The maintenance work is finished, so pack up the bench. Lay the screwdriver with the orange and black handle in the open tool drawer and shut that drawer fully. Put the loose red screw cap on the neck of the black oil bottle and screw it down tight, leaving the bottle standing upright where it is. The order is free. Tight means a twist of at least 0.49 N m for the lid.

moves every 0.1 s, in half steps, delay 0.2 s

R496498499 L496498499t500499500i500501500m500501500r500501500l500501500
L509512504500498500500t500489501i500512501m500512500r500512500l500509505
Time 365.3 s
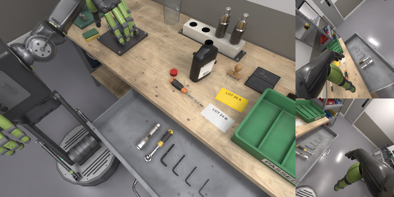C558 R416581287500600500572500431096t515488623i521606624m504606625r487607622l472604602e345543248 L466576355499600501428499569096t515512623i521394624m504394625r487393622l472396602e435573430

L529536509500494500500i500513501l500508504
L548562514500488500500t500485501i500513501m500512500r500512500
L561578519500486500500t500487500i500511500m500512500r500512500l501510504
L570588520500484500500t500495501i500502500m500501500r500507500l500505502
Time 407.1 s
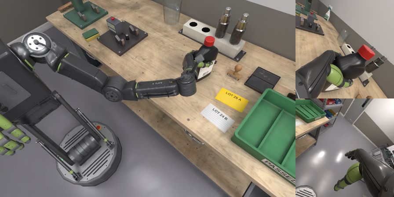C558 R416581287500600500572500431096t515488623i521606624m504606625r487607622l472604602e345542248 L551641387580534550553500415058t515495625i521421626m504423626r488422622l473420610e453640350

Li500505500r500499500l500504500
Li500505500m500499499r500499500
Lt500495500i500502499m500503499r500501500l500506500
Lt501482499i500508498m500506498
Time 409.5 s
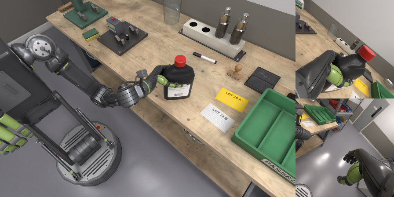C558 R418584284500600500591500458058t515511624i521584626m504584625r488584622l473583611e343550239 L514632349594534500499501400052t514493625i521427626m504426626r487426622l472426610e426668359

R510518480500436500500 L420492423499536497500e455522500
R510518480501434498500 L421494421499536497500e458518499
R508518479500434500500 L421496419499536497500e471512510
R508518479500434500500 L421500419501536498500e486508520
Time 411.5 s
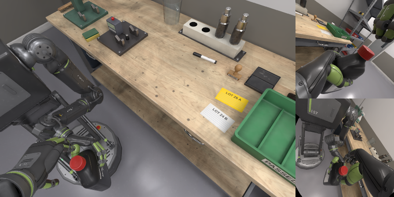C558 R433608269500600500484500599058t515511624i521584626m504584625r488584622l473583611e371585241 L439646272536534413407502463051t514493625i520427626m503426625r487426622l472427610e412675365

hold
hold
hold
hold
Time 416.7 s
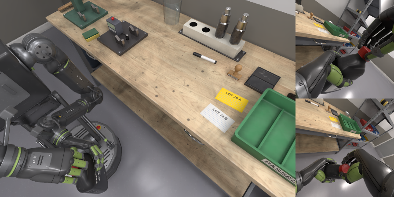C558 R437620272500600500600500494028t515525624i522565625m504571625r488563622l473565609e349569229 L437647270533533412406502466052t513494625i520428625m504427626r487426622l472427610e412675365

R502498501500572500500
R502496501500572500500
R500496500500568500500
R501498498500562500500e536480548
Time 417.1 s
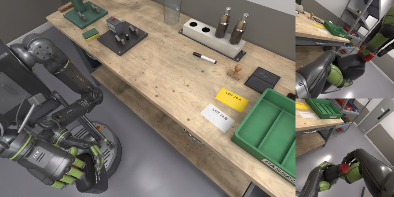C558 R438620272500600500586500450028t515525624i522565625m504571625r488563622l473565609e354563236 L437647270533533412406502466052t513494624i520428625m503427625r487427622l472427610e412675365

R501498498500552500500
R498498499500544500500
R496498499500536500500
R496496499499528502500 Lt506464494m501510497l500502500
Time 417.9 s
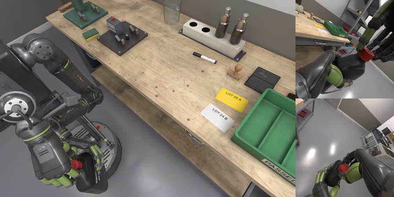C558 R439620272500600500541500409028t515525624i522565625m504571625r488563622l473565609e365558250 L437647271533533412406502466052t514494624i520428625m503427625r487427622l472427610e412675365

R496498499500510500500e507510498
R496498499500520500500e515522499
R498498499500522500500e520528499
R498498499500522500500e519528501
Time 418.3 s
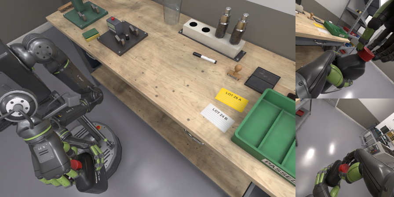C558 R439620271500600500537500407028t515525624i522564625m504571625r488563622l473565609e366559251 L437647271533533412406502466052t514494624i520428625m503427625r487427622l472427610e412675365

R496496499500522500500e518524503
R496498499500522500500t505531488i498486495r501494498
R496496499500520500500e514518507
R496498499500520500500t507531489m500488496
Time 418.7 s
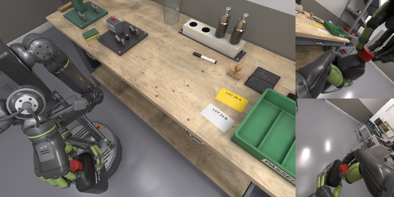C558 R439620271501600500522500402028t513525624i522564625m504571625r487564622l473565609e370565251 L437647271533533412406502466052t513494624i520428625m503427625r487427622l472427610e412675365

R496498499500518500500
R496496499500516500500 Lt508463494r500503500
R496496499500516500500t509532488i499487496
R494496498500516500500
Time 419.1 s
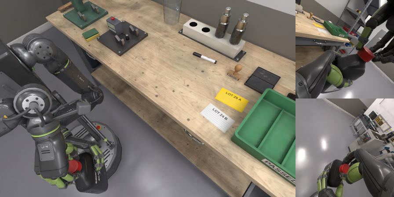C558 R439620271501600501509500400028t511524624i521564624m504571625r488564622l473565609e372567252 L437647271532533411406502466052t513494624i520428625m503427625r487427622l472427610e412675365

R494498500500512500500t511532488
R496498500500508500500
R496496500500508500500
R496496500500508500500
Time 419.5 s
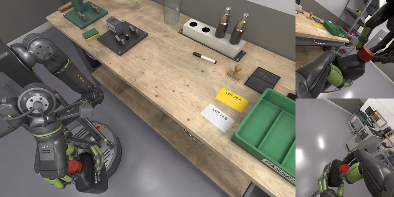C558 R439620271501600501501500400028t511524624i521563625m505571625r488565622l473565609e374568254 L437647271532533411406502467052t513494624i520428625m503427625r487426622l472427610e412675365

R496496500500508500500t512533488
R496498499500508500500
R496498499500508500500t513533488
R496496500500508500500 Lt509463494r500505499l499502499
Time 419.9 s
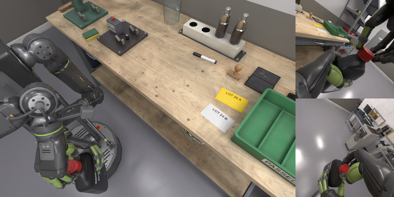C558 R439620270501600500497500400028t511524624i522563625m505571625r488565622l473565609e374568255 L437647271532533411406502467052t513494624i520428625m503427625r487426622l472427610e412675365

R496496500500508500500
R496496500500508500500t514533488
R496498499500508500500 Lt510463494i500517496l500503500
R496498499500508500500
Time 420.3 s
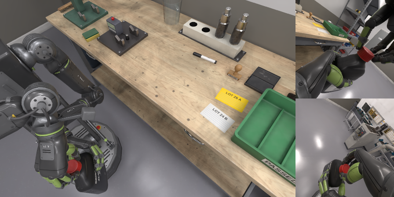C558 R439620270501600500494500400028t512524624i522563625m505571625r488565622l473565609e375568255 L437647271532533411406502467052t513494624i520428625m503427625r487426622l471426609e412675365

R494496500500508500500t508532488i499488497m500486496r500492497l500496500
R496496500500506500500t493518493i499489497m500491499r500497499
R496498500500504500500t492506499i500491498l500495500 Lt506463494l500503500
R495500502500504500500t491499502i500493498m500499501r500502501l500496500
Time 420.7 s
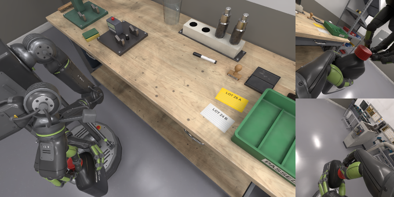C558 R439620270501600500489500401000t527550616i520556623m504559622r488558620l473563609e375569256 L438647271533533412406502466051t516494624i521428625m503427625r487427622l471428609e412675365

R495500502500506500500t493501501i500492498m500499501l500496500
R497498501500506500500t494504499i500490497m500498500
R496498500500508500500t495509496i500487495m500495499r500499500l500497500 Lt505464494l502503500
R496500500500512500500t495512494i500485494m500495498
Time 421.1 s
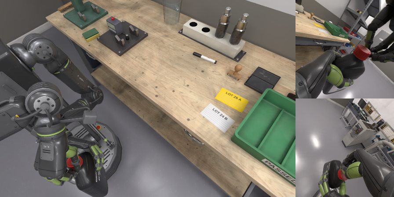C558 R439620270501600500485500401000t523548619i520556624m504558624r488559620l473558609e376569257 L437647271533533412406502465051t516494624i520428625m503427625r487428622l471429609e412675365

R496500500500514500500t496514493i499484493m500495498
R496498500500514500500i499483493m500495498r500499500l500498500
R496498500500514500500t496514493m500496499r500499500
R496498500500514500500i500482493m500496499r500499500l500498500 Lt503463493l501502500
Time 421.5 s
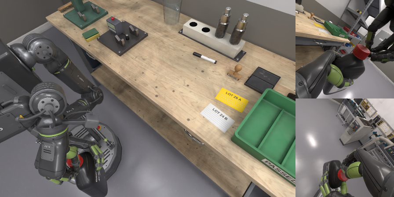C558 R439620270500600500477500403000t523550618i520556625m504554622r488558620l473556609e377570258 L437647271533533412406502465051t516494624i520428625m503427625r487428622l471429609e412675365

R496498500500496500500t496514493r500499500 L496494500500500500500
Rt496515493i497481492m500497499r500499500l500498500
Rm500497499r500499500
Rm500497499r500499500 Lt502464494m500511496l502502499
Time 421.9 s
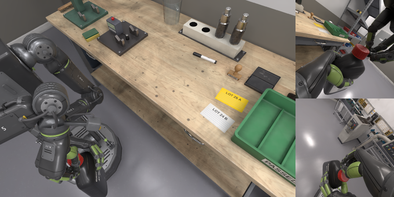C558 R439620270500600500474500403000t523549619i526556626m504552622r488557620l472553609e378570259 L437647271533532411406502466051t516493624i520427626m503427625r487428622l472429610e412675365

Rt502510495i493490496m500496499r500499500l500498500 L497496501
R497490501i495493497r500499500
R496470499i496491497r500499500
R497456497500494500500t504509495i498488494m501494498r500499500l500499500 Lt502464494l500501500
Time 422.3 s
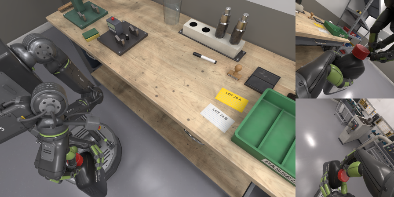C558 R439620270500600500475500403000t515557616i522547623m504552623r488556620l472551609e377570258 L437647271533532411406502466051t516493624i520427626m503427625r487428622l472429609e412675365

R496462500501478498500t504509495r500499500
R494476504501460498500t503510495i496490495r500499500l500502500e475476480 L496494500502500501500
R493486506498448499500i497489495m501495498r500499500 L495494502506500502500
R493488506498442499500r500499500 L495492507510500502500
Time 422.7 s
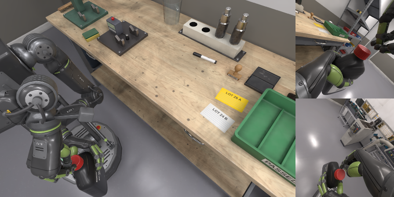C558 R439613270500600501486501401000t514557617i522546623m504551623r488555620l472550609e376567258 L437647271533533412406502466051t515493624i520427626m502427625r487428622l472429609e412675365

R492492510500442500500t505510494i499487494m501494497r500499500 L495492509512500502500
R492492510500442500500t504511494r500499500 L495494509512500502500
R492494510501446498500m501494497r500499500 L495494509512500502500
R494494511501452498500r500499500e471496468 L496494509512500502500t501464494i501518495
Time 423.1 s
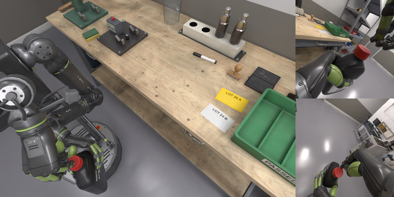C558 R438611272500600500533500406000t513557617i521547624m503551624r488554620l472552609e368563249 L437647272532541415406503466051t515493624i520427626m502427625r487428622l472429609e412675363

R495494509500458500500t505511494r500499500 L495492509509500504500
R495494507500464500500r500499500 L495492507507500503500
R493496506500470500500r500499500 L496494505
R493496506500476500500r500498500
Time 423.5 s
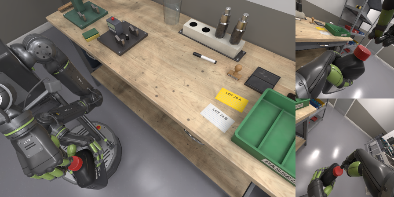C558 R437611273500600499559499419000t513557617i521547624m503551624r488553620l472552609e363563244 L437647274532547418406504466051t514494624i521428625m502427625r487428622l472428609e412675361

hold
hold
R494502500r500499499
R490506498502500501500t504503498i499493497m501499499r500503501l499505501
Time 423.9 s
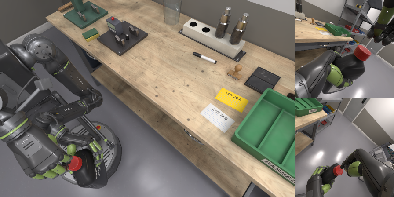C558 R437610274500600499570499428000t513557617i521547624m503551624r488551620l472552609e361564241 L437647274532549418406504466051t514494624i521428625m503427625r487428622l472428609e412675360

R492510499t502482505i500512502m501512501r499516502l498513502 Lt503464494m502510496r501504499l499502500
R496512500t501466508i502530502m500524502r499528502l500528500
R497518501t500459508i502531502m500524502r500523501l501525499
R497524503t500461509m500519502
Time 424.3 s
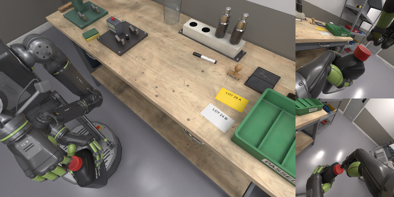C558 R436612274500600500570500428000t513557616i521549623m503554623r487559622l471561611e360565240 L437647274532549418406504466051t514494624i521428625m503427625r487428622l472428609e412675360

R497526503t502472503i499517500m501513500r500508499l501507499
R497524501
R497520501
R496514500r500501500
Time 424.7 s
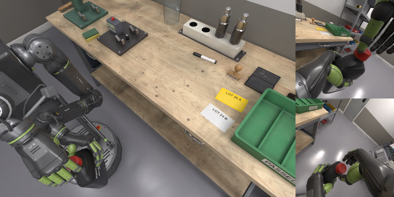C558 R436618274500600500570500428048t514516624i522580626m503578625r487580622l472583610e361567239 L437647274532549418406504466051t514494624i521428625m504427625r487427622l472428609e412675360

R496508500
R497500501
hold
hold
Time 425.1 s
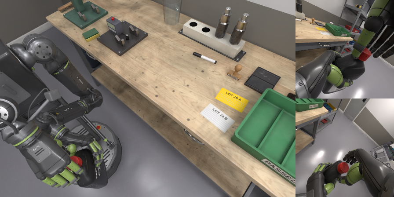C558 R436621274500600500570500428054t515512625i521581625m504582625r487582622l472583610e362569239 L437647274532549418406504466051t514494624i521428625m504427625r487427622l472428609e412675360

hold
hold
Rt500505500i500495500m500495500r500495500l500496500
hold
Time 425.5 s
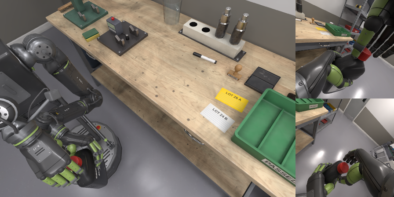C558 R436621274500600500570500428055t515512625i521581625m504582625r487582622l472583610e362569239 L437647274532549418406504466051t514494624i521428625m504427625r487427622l472428609e412675360

Rt500505500i500495500m500495500r500495500 Lt504464494r500503500
Rt500504500i500495500m500495500r500495500l500496500
Rt500504500i500495500m500495500r500495500l501496500
Rt500504500m500495500r500495500l501496500 Lr501504499
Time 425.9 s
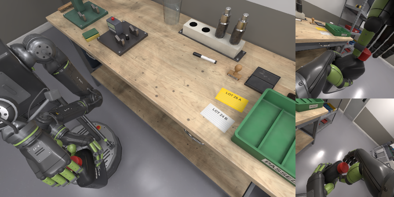C558 R436621274500600500570500428045t515517625i521576625m504576625r487577622l472580609e362569239 L437647274532549418406504466051t514494624i521428625m504427625r487427622l472428609e412675360

Rt500504500i500495500m500495500r500495500l500496500
Rt500504500m500495500r500495500l500496500
Rt500505500i500501500m500498500r500495500l500496500
Rt500507498i500498499l500494500
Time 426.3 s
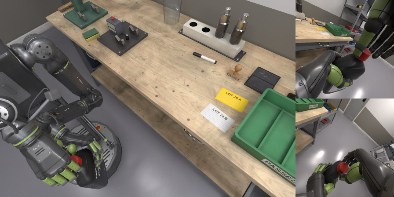C558 R436621274500600500570500428035t515521625i521572625m504571625r487570622l472574610e362569239 L437647274532548418406504466051t515494624i521428625m504427625r488427622l472428609e412675360

Rt501519495i499491498m500496498
Rt503529491i499483496m500491497
Rt503530490i499482495m501490496
Rt503530490i499481495m501488496r500498500l500499500
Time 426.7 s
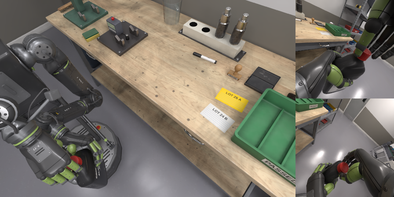C558 R436621274500600500570500428032t515524624i521572625m504571626r487566622l472568610e362569239 L437647274532548418406504466051t515494624i521428625m504427625r488428622l472428609e412675361

Ri499480495
Rl500499500
hold
R497498501501506498500
R497498501501514498500
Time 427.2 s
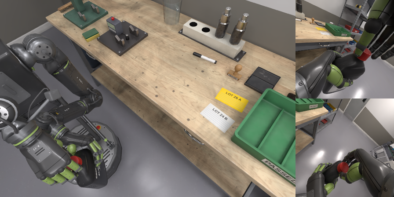C558 R436621274500600500570500428031t515525624i521571625m504571625r487565622l472567610e362569239 L437647274531549418406504466051t515494624i521428625m504427625r488428622l472428609e412675360

R497498501500522500500
R497498501499524502500
R497498501500522500500e512490519
R497498501500520500500 Lt505463494i499517496l500503500
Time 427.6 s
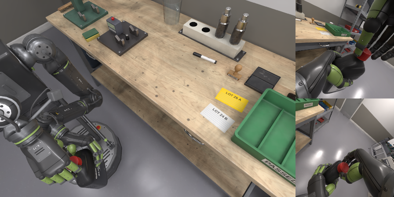C558 R436621274500600501563500422031t513525624i521571625m504571625r487564622l472567610e363569240 L437647274531549418406504466051t514494624i522428625m504427625r488427622l472428609e412675360

R496498500500520500500t509530490i499482495
R496496500500518500500
R497498501500516500500t512530490m500487496
R497498501500514500500
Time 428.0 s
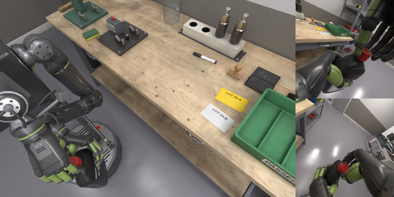C558 R436621274500600501550500414031t509525624i522570625m504571626r487564622l472567610e365567244 L436647274531549418406504467051t514494624i521428625m504427625r488427622l472428609e412675360

R497498501500512500500t514530490
Lt507463494r500504499l500503500
Rt516530489m500486495
hold
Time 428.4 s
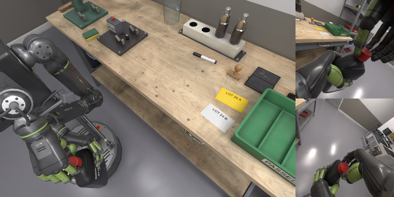C558 R436621274501600501543500409031t508525624i523570625m504572626r487564622l472567610e367567245 L437647274531549418406504467052t513494624i521428626m504427625r488427622l472427609e412675361

hold
R496496500500510500500t517531489
R496496500500518500500 Lt508463494l499503500
R497498501499518502500t519531488
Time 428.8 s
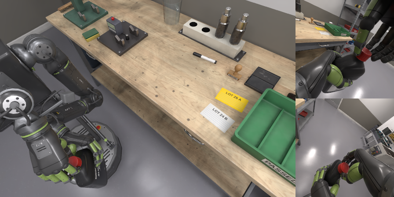C558 R436621274501600501542500409031t509525624i523570625m504572626r487564622l472567610e367567246 L437647274530548418406504467052t513494624i521428626m504427625r488427622l473427609e412675361

R497498501499516502500
R496498500500514500500
R496496499500512500500t520531488i497482494 Lt509463494m500511497
R496498500500498500500 L496494500500500500500
